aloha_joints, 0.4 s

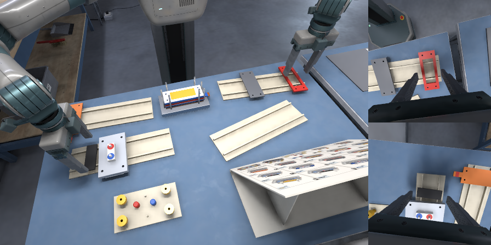R joints 82 57 -83 96 -95 90 -50, 615 -401 59, 0 0 -100, -100 4 0, 112. L joints 86 78 -92 127 -94 86 45, 439 420 58, 0 0 -100, 7 100 0, 76. Torso joints 659. Base. Camera 954 -119 603, -56 7 -82, 20 98 -5
[1.501, 1.359, -1.603, 2.213, -1.645, 1.500, 0.788, 0.59, 1.423, 1.000, -1.446, 1.669, -1.652, 1.577, -0.871, 0.88, 0.659, 0.000, 0.000, 0.000]

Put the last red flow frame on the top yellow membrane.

[1.446, 1.353, -1.628, 2.208, -1.701, 1.445, 0.804, 0.59, 1.423, 1.000, -1.446, 1.669, -1.652, 1.577, -0.872, 0.88, 0.659, 0.000, 0.000, 0.000]
